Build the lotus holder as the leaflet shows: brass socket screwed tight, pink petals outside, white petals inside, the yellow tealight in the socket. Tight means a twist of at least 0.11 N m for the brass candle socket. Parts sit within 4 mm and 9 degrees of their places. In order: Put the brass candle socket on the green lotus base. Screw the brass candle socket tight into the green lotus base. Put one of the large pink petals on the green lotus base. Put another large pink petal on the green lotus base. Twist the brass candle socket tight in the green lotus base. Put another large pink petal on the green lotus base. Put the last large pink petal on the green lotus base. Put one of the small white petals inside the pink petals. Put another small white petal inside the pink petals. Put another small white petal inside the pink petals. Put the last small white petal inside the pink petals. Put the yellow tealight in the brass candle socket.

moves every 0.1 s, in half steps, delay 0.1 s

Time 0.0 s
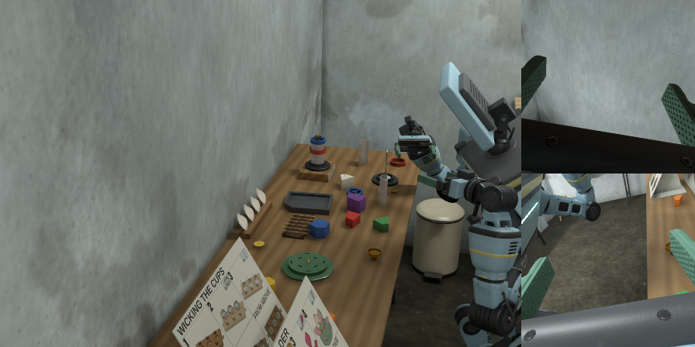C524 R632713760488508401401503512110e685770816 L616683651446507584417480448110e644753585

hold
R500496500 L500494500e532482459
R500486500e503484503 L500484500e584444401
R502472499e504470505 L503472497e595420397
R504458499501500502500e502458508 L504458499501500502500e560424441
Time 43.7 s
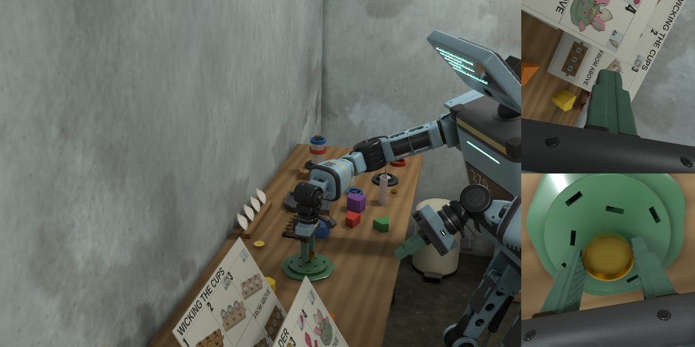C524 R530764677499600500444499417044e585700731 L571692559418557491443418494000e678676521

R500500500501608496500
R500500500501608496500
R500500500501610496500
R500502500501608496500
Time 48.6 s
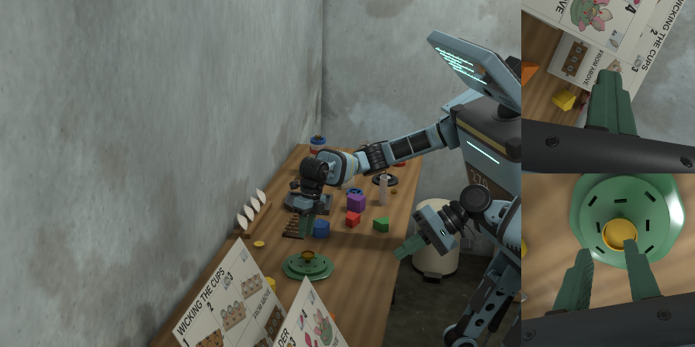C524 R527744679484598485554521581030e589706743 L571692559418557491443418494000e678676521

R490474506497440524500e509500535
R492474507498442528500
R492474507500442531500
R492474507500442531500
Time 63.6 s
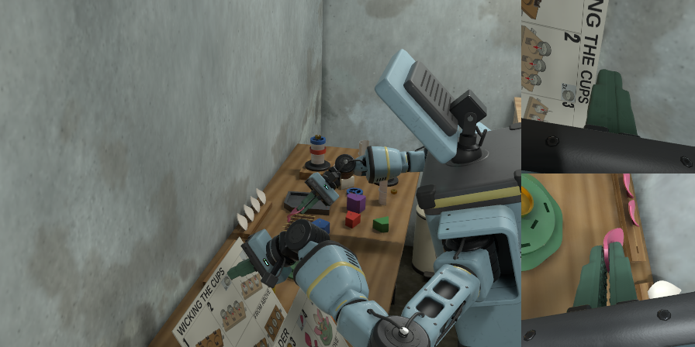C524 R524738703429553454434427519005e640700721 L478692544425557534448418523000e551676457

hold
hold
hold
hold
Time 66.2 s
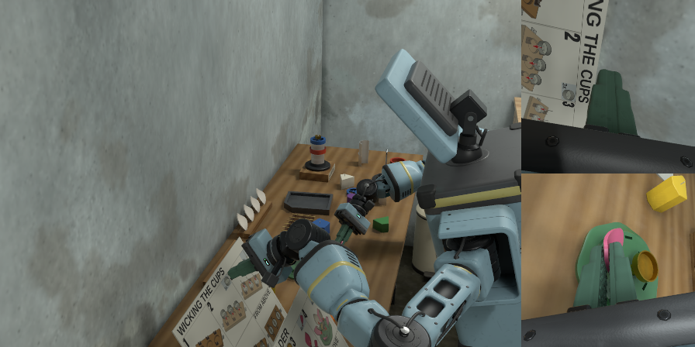C524 R554755675450552431432427494005e654700720 L477692544425557534448418523000e551676457

R504512499
R502510499
R497506499
R496504499
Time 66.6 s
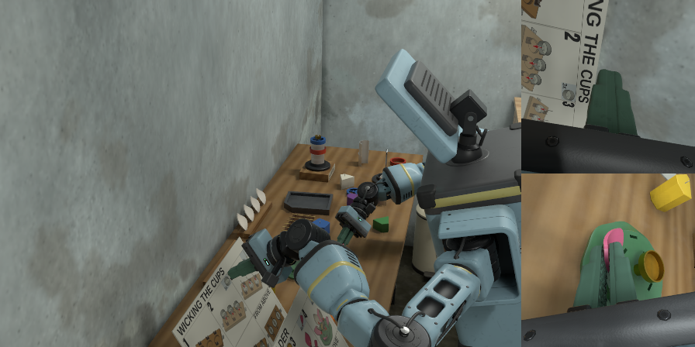C524 R554757674450552431432427494005e654701719 L477692544425557534448418523000e551676457

R496504499
R496506499
R498506501
R500506500
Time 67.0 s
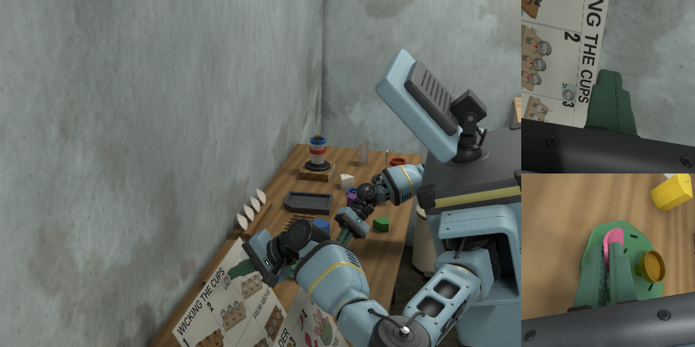C524 R553758674450552431432427494005e653702719 L477692544425557534448418523000e551676457

R500508500
R502512499e496498501
R502512499e496498501
R503512501501500497500
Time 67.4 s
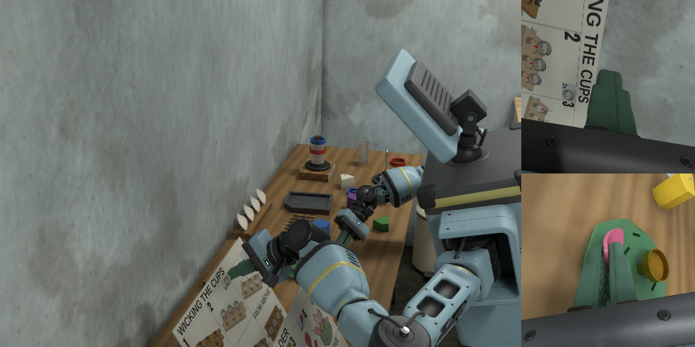C524 R553760674449552431433426494005e653703719 L477692544425557534448418523000e551676457

R502512499
R502510499
R500500500500500500500
R500500500499500498500
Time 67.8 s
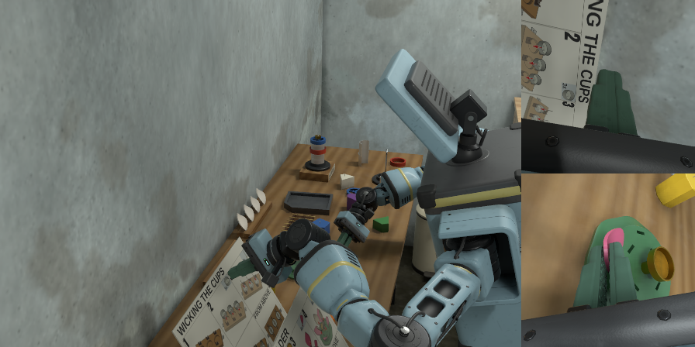C524 R553761674449552432433426494005e653703719 L477692544425557534448418523000e551676457

hold
hold
hold
hold
R501500502500500500521
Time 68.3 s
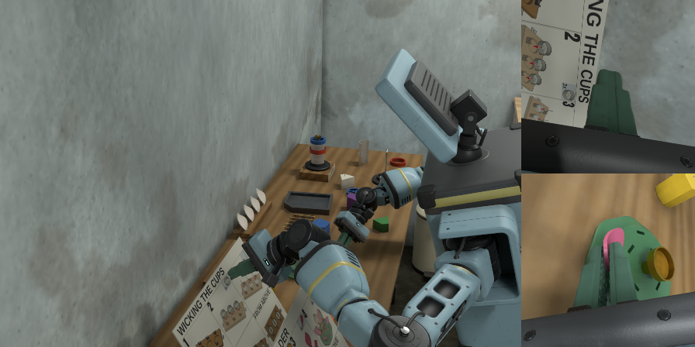C524 R553761674449553432432427494005e652703719 L477692544425557534448418523000e551676457

hold
hold
R500498500
hold
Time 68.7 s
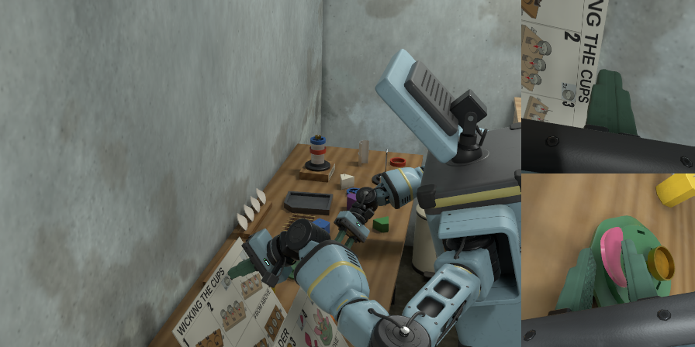C524 R553761674449553432432427494026e653703719 L477692544425557534448418523000e551676457

R504494507
R512488517
R513472534502502499500
R507456546504506499500
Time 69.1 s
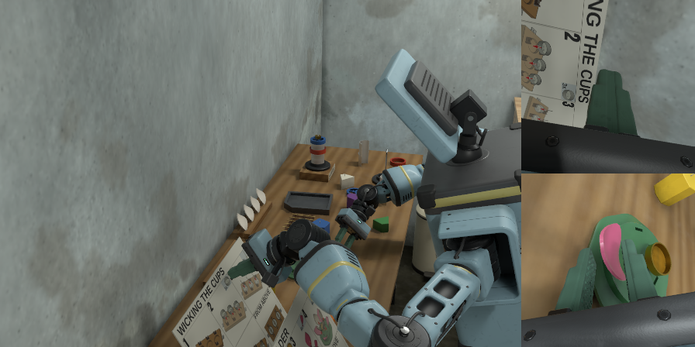C524 R555758678449553432432427494026e655699720 L477692544425557534448418523000e551676457

R471444554510512499500
R432442550515520499504
R409438549519526500500
R405438550519528500500
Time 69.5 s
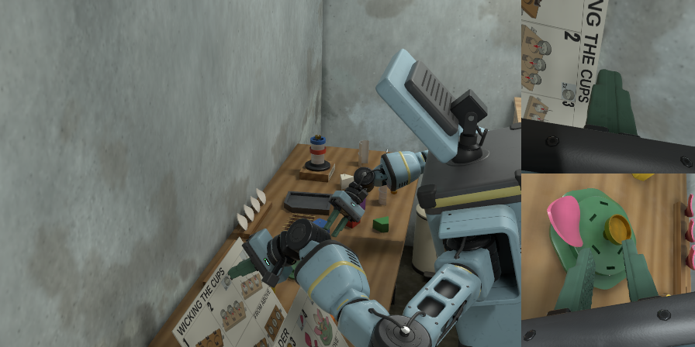C524 R543746689441560446431428495030e651695722 L477692544425557533448418523000e551676457

R412440548517526501500
R425450541517522501500
R446464528513518500500
R466476518506512500500
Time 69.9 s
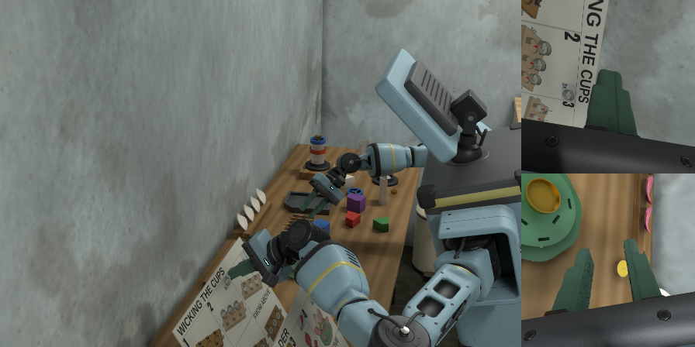C524 R526735698433565464431428498030e641696722 L477692544425557533448418523000e551676457

R484488509504506501500
R495496504
hold
hold
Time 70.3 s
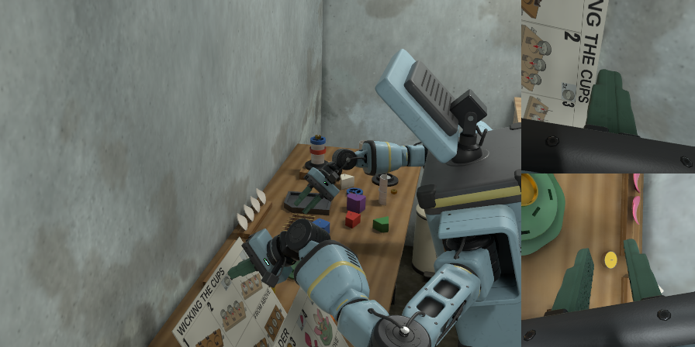C524 R524733700432566467431428499030e639696722 L477692544425557534448418523000e551676457

B500502499
B501507496
B502515492
B503523489
B503526488
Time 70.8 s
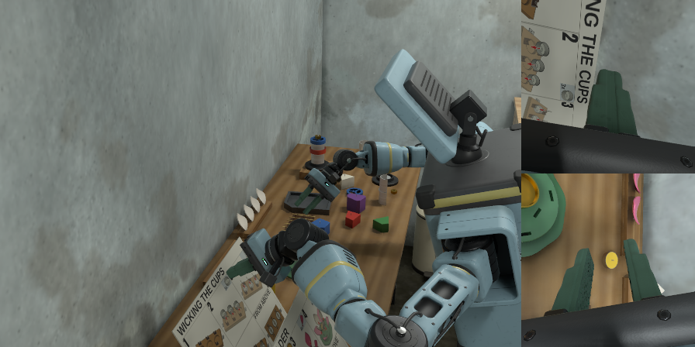C524 R525733698432566468431428500030e639696717 L475692543426557535448418524000e546676453

B502524489
B502517492
hold
B500502498
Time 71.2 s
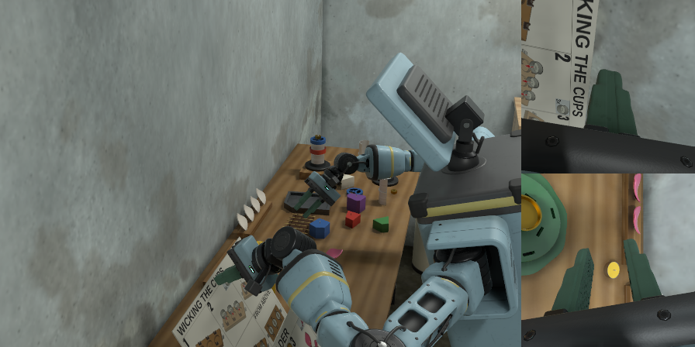C524 R524733691431566470431428501030e640696709 L470692538427557537449418525000e539676449

B500505497
B501510495
B502516493
B502521491
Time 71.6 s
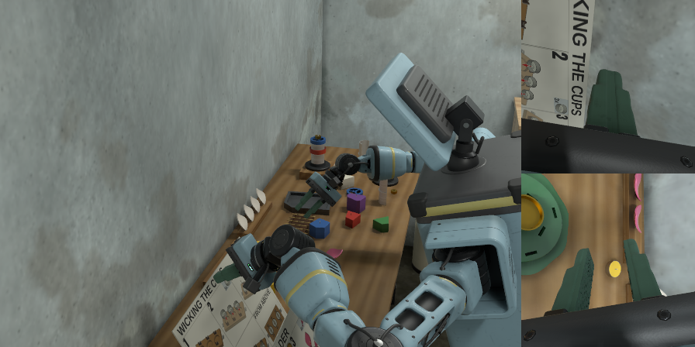C524 R524733691430566471431428502030e640696706 L469692538427557538449418526000e536676446

B503524488
B503527486
B503530485
B504533485
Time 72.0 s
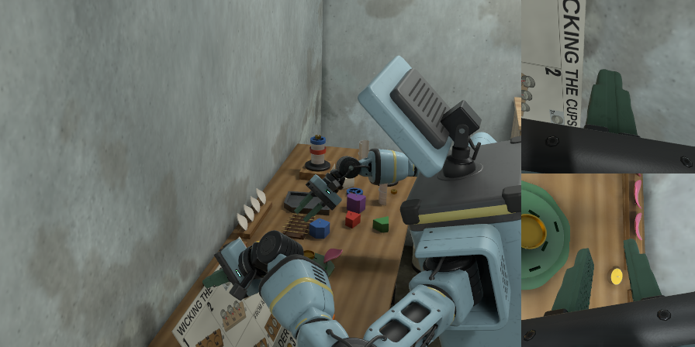C524 R524733685429566473431428505030e640696695 L463692534429557540450418528000e526676440

B504535484
B504537482
B504537482
B504537482
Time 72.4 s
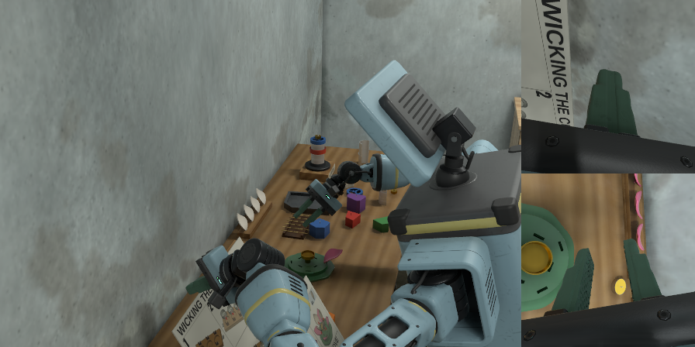C524 R522733676428566477431428509030e639696680 L454692529431557544452418530000e512676431

B504537482
B504536482
B504534484
B504532485
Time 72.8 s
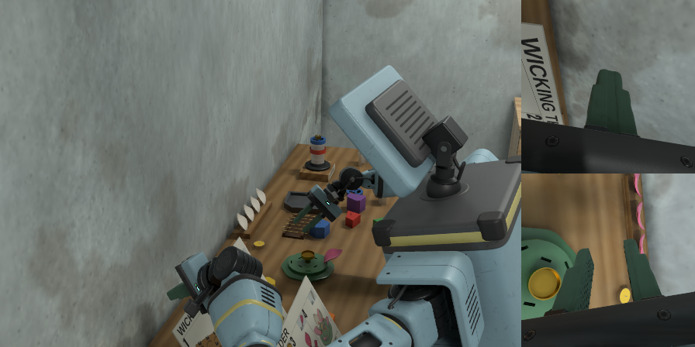C524 R521733667427566481432428512030e638696665 L444692524433557548453418533000e497676423

B504529486
B503526487
B502522489
B502518491
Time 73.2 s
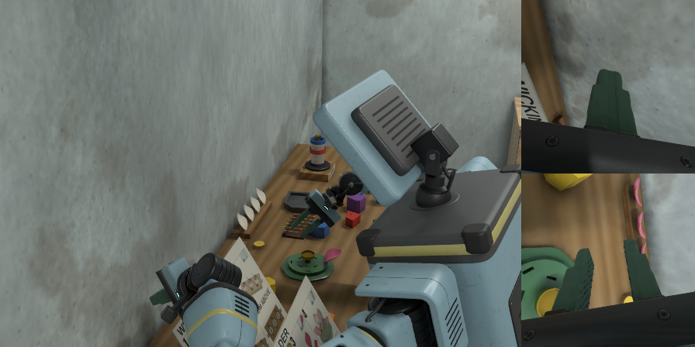C524 R519733660426566484432428515030e636696654 L437692520435557550455418535000e486676418

B501513494
B501509496
hold
hold
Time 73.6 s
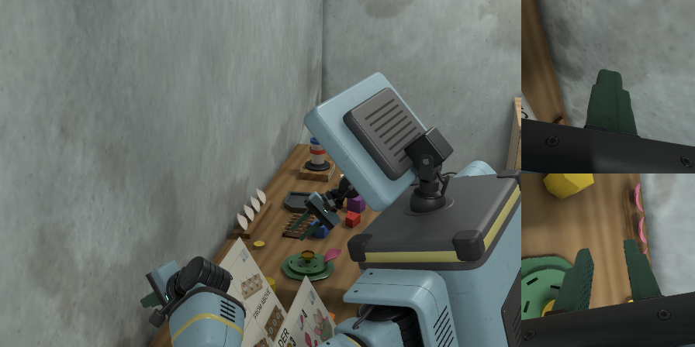C524 R518733657426566485433428516030e635696650 L433692519436557551455418536000e482676416

hold
hold
hold
R487504509502504499500
